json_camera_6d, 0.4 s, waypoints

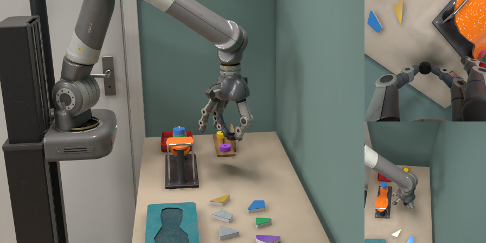R 147 29 1801, 5 95 32, -67 -21 71, 28, tips 0 -27 175, 30 94 176, 0 24 178, -30 94 176. Camera 755, -4 -95 -32
{"arm": {"position": [0.147, 0.029, 1.801], "rotation": [-0.738, 0.247, -0.628, -0.673, -0.205, 0.711], "gripper": 0.028, "thumb": [0.000, -0.027, 0.175], "index": [0.030, 0.094, 0.176], "middle": [0.000, 0.024, 0.178], "ring": [-0.030, 0.094, 0.176]}}

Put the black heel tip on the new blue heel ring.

{"arm": {"position": [0.116, -0.004, 1.830], "rotation": [-0.738, 0.245, -0.629, -0.673, -0.210, 0.709], "gripper": 0.013, "thumb": [0.000, -0.022, 0.174], "index": [0.030, 0.094, 0.176], "middle": [0.000, 0.015, 0.175], "ring": [-0.030, 0.095, 0.177]}}
